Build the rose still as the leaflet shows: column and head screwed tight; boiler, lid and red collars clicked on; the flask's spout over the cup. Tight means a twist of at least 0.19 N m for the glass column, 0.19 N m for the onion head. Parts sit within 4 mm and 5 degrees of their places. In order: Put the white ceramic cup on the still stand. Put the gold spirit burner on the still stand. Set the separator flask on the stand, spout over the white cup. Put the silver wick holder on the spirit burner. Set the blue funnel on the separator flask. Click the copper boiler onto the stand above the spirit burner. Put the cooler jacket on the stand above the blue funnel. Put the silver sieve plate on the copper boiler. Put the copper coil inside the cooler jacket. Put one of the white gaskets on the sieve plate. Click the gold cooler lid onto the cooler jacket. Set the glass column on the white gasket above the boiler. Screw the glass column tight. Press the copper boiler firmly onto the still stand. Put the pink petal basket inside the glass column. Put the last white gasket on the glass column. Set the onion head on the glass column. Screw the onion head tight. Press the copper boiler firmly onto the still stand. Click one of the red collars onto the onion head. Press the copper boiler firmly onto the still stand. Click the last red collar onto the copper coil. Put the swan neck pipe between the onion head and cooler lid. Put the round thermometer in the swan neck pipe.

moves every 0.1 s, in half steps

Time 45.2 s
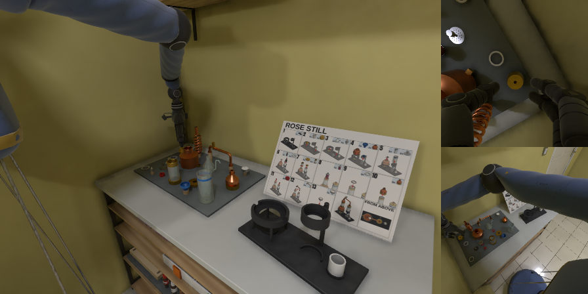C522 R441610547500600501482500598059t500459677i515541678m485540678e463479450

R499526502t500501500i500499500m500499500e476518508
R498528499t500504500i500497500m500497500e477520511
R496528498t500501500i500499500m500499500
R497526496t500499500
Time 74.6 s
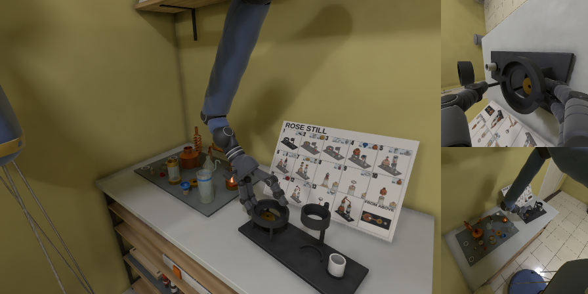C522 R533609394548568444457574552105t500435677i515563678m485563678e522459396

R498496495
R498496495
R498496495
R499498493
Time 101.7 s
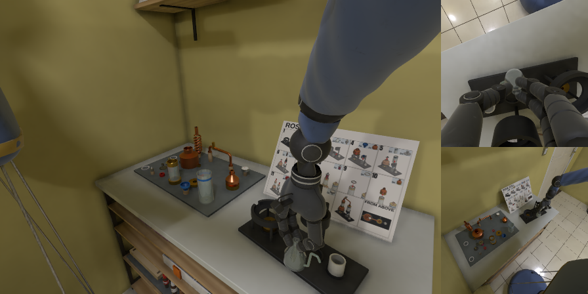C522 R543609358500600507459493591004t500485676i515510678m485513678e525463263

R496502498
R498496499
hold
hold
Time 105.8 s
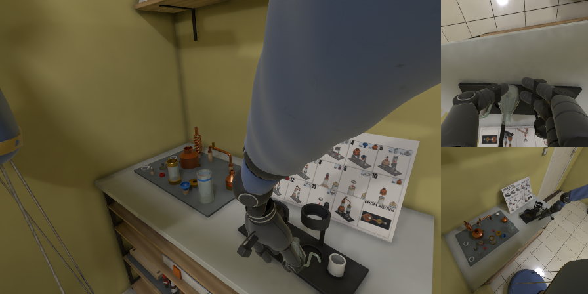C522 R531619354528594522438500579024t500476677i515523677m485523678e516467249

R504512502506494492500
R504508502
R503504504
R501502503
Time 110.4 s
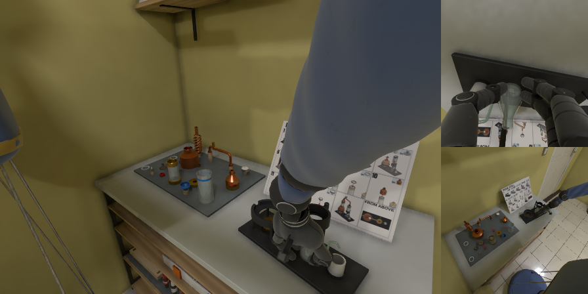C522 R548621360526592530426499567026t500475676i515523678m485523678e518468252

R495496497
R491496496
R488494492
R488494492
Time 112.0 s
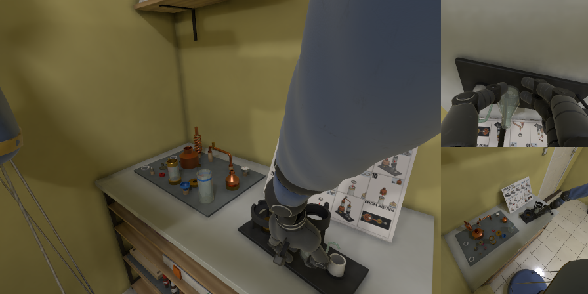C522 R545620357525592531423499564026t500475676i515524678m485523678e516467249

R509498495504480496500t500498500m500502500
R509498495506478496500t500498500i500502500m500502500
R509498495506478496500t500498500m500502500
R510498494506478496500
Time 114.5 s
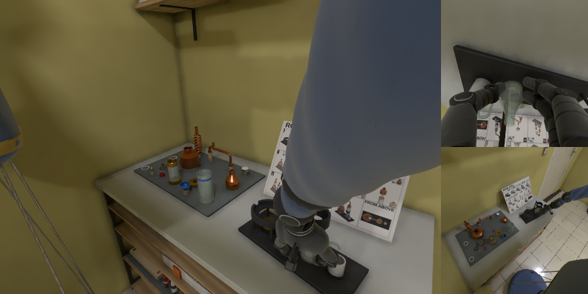C522 R550621359527589537420499560033t500471677i515526678m485527678e515468248

R494496504500512500500
R496496504500512500500
R496496504500510500500
R496498503500510500500t500503499m500497500
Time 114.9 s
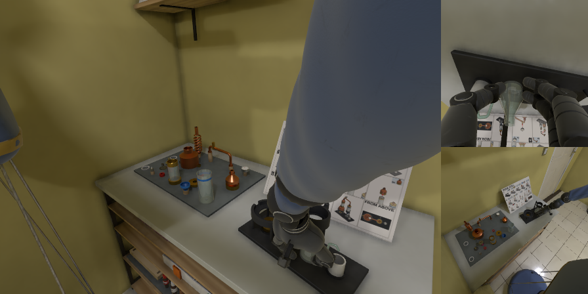C522 R549621360530589535425499567033t500471677i515526678m485527678e516468249

R496498503500512500500
R496496503500512500500
R496496503500508500500
Rt500503499
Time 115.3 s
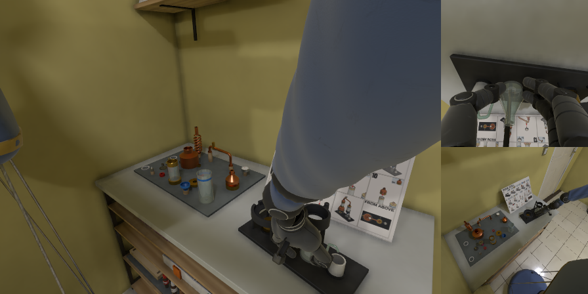C522 R549621360532589533430499572032t500472677i515526678m485527679e517469250

hold
hold
R497498501500504500500m500496499
R496498503500508500500
R498498504498510499500
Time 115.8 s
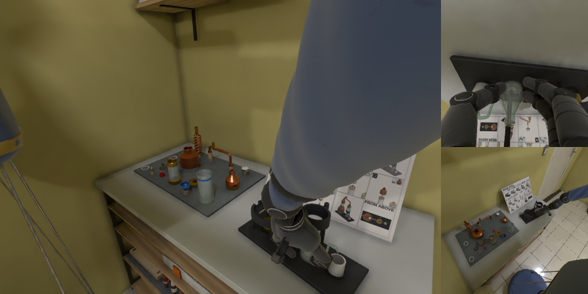C522 R549621360533589532432499574032t500472677i515526678m485527679e517469251

R498496504498510499500
R496496503500512500500
R496498503500512500500m500496498
R496498503500512500500
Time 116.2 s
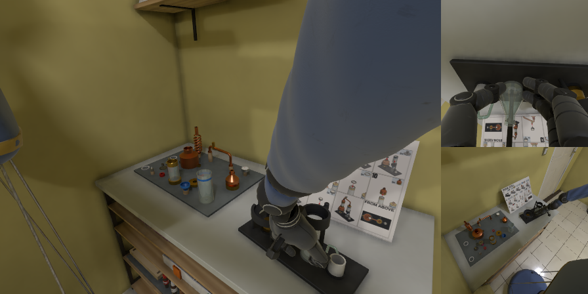C522 R548621361536589529439499579032t500472677i515526678m485527678e518470253

R496498503500512500500t500503499
R496498503501512498500m500496499
R496496504501510498500
R496496504500508500500
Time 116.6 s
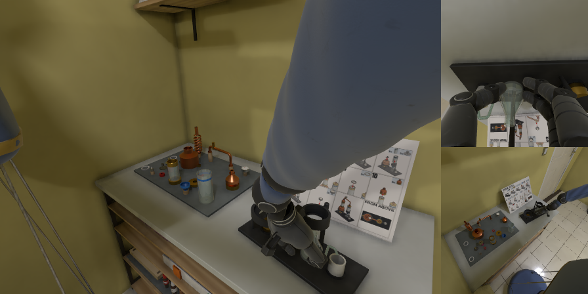C522 R548621361538589526445499584031t500472676i515526678m485527678e519470254

hold
hold
Rt500503500
Rm500496500
hold
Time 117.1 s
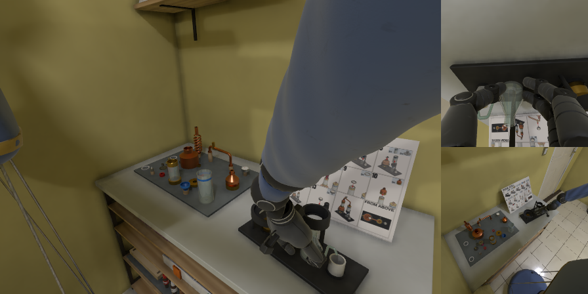C522 R548621361538589525447499585031t500472677i515526678m485526678e520471255

hold
hold
R496498500
R494498499
R490496497
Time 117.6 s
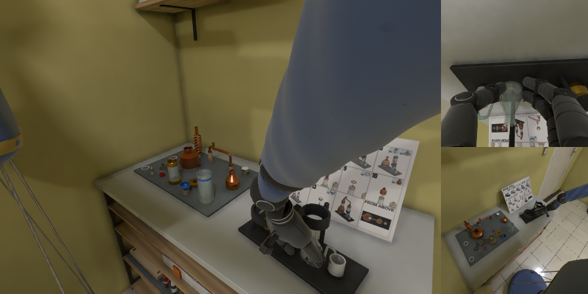C522 R548621361538589525447499585031t500472677i515526678m485526678e520471255

R484492496t500503499
R479488494
R475482492t500499500m500501500
R473474491t500498500m500503500
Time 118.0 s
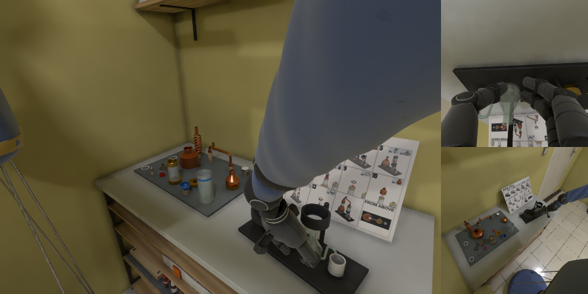C522 R544619360538589525447499585027t500475676i515526678m485523678e518470253

R468468493t500497500i500501500
R462462495
R459458497m500502500
R454456504
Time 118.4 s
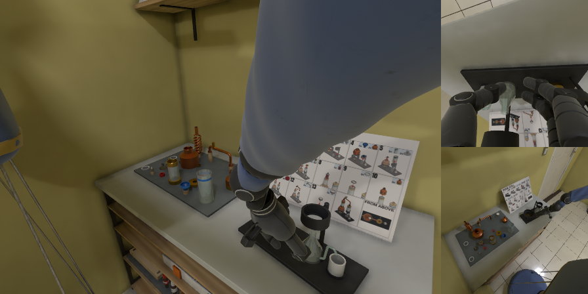C522 R537612359538589525447499585032t500472676i515527678m485526678e515468248

R450456515497498501500t500499500i500501500m500502500
R446454527
R442452536499498502500t500498500i500502500m500502500
R437450542499496502500
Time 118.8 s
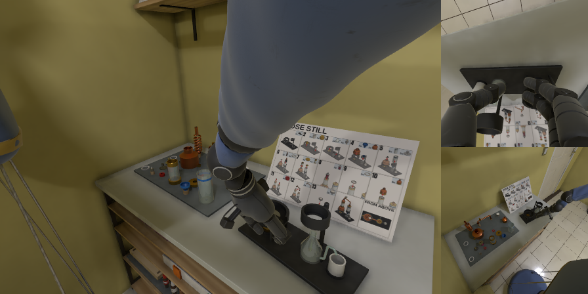C522 R526603364537589525446499584034t500471676i515528678m485528678e516467248

R434448548497494501500t500498500i500502500m500502500e529498541
R433450549497496501500
R430446555499496502500t500498500i500502500
R431452558496496503500m500501500
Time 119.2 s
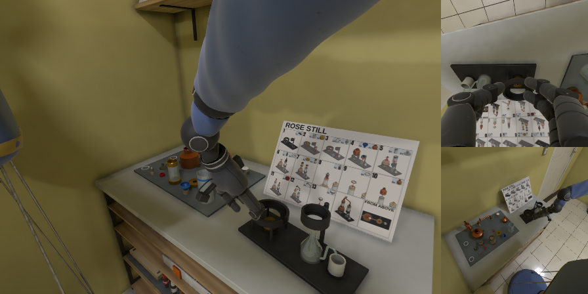C522 R512592374536589527443499582038t500469676i515530678m485530678e522467259

R433466558496496503500m500501500
R432472565497496501500t500499500i500501500e552502620
R430480566497496501500t500499500i500501500m500502500e552504635
R428488565498496499500e544514640
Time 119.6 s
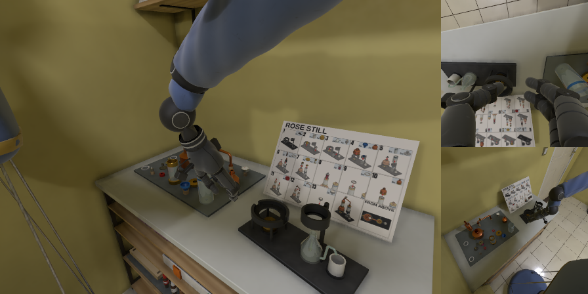C522 R498587387534590527440499580041t500468676i515531678m485531678e533468284

R431494564498496499500t500499500i500501500e536520643
R433494563i500501500e527524643
R436496562498498499500e519524648
R435496564498496499500t500499500i500501500m500501500e509526645
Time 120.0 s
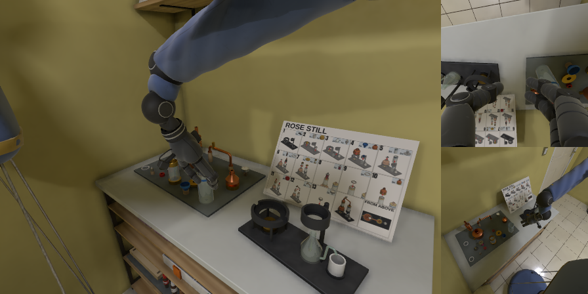C522 R485586400533590528438499578043t500467676i515532678m485532678e539473317

R432498565i500501500e500524649
R433498563500498500500t500498500i500502500m500501500e489512649
R434494561500498500500t500499500m500501500e485484653
R438494554498496499500t500499500m500501500e476464651
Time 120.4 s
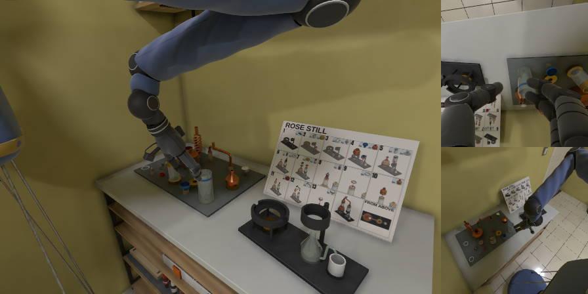C522 R471586414532590528436499577045t500465676i515533678m485533678e537474352

R438490558m500501500e468456647
R436494562498498499500e460464639
R433496567500496500500t500499500i500501500m500501500e453470626
R431498568500496500500m500501500e448478619
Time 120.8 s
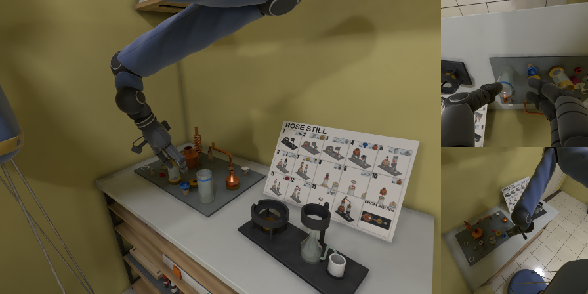C522 R458585427532590529434499575046t500465676i515534678m485534678e527466385

R429494572500496500500t500498500i500501500m500502500e442480612
R430496570t500499500i500501500e441484600
R431500568500498500500t500499500i500501500e436472598
R432504565500496500500t500499500i500501500e423442602
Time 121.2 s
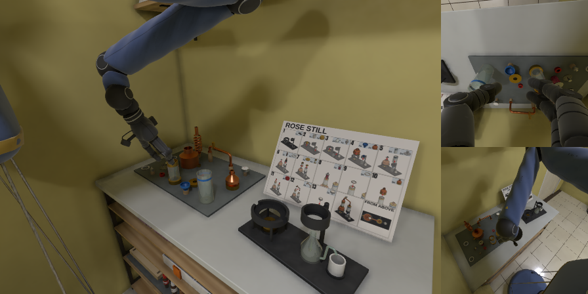C522 R444585442532590530433499574049t500464676i515535678m485535678e512461411

R436506562i500502500m500501500e412418601
R439510559t500499500e412428588
R440510557t500499500m500501500e431464564
R444512555t500499500m500501500e439476552
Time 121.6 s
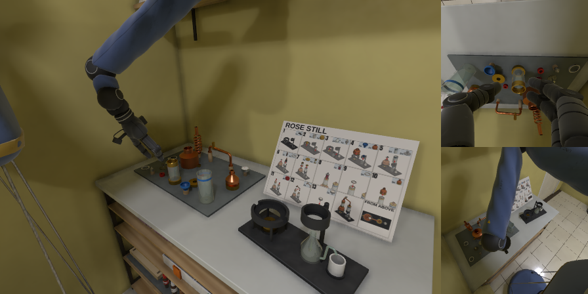C522 R431588456532590530432500573051t500463676i515536678m485536678e492447433

R446516556t500498500i500501500m500502500e434478552
R445518557e439494546
R446518556i500501500e455514533
R448518550i500501500e465526525
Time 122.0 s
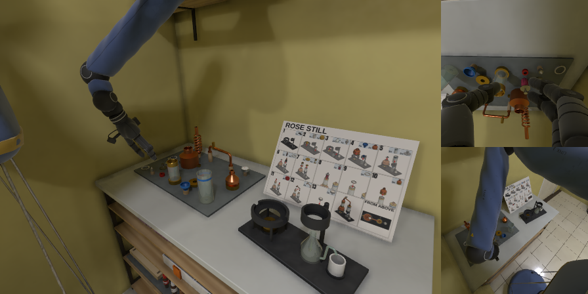C522 R420592468531590530432500573054t500461676i515537678m485538678e477446444

R455518547e470526521
R463520544e476524517
R470522539t500499500i500501500m500501500e479526514
R476522535e484524510
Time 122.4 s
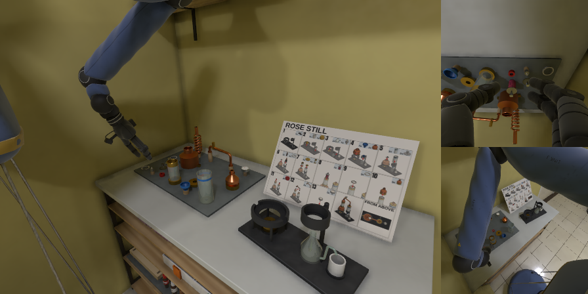C522 R413596478531590530432500573055t500461676i515538678m485538678e470451449

R480530528e489532508
R486524529e493528505
R488524523
R488528514
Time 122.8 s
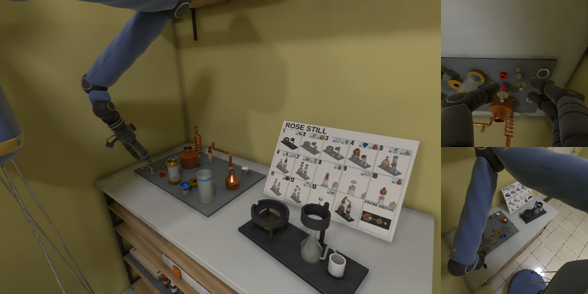C522 R409603483531590529432500573056t500460676i515538678m485538678e466457451

R491516513
R492512512
R496506509
R496502503
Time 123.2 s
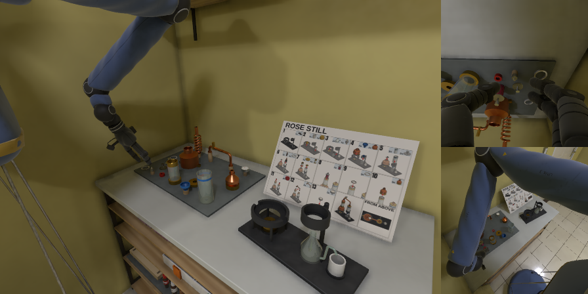C522 R408606486531590530432500573056t500460676i515538678m485538678e465460452

hold
hold
hold
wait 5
Re503496499
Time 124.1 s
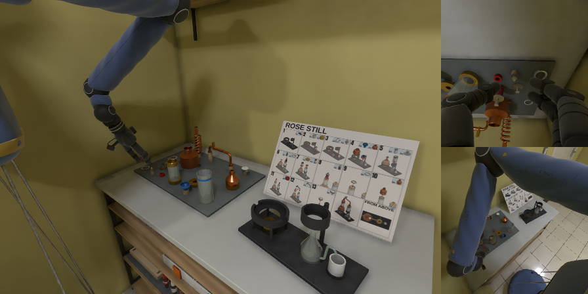C522 R408606486531590530431499573056t500460676i515538678m485538678e465460452

hold
R498500499
hold
hold
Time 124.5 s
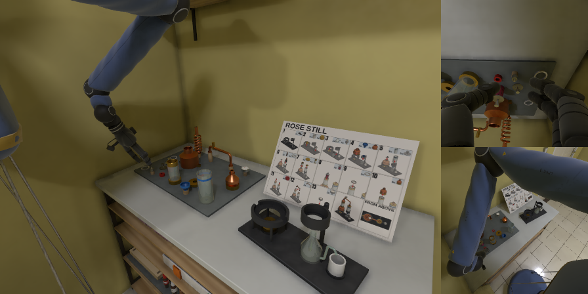C522 R408607486531590530431499573056t500460676i515538678m485538678e465460452

R502498501498500504500
R503500504495500506500t500503500i500497500m500497500
R506504505490502511500
R507506508487502513500
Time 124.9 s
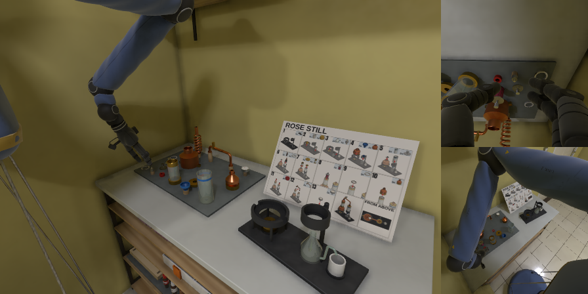C522 R409607487527593526432499573052t500462676i515537678m485537678e469460449

R511510510485502517500t500507499i500494499m500494499
R513512511481502520500t500505500i500495500m500495500
R511512510482502522500t500504500i500495500m500495500
R511512510485502522500t500504501i500496501m500496501e548514466
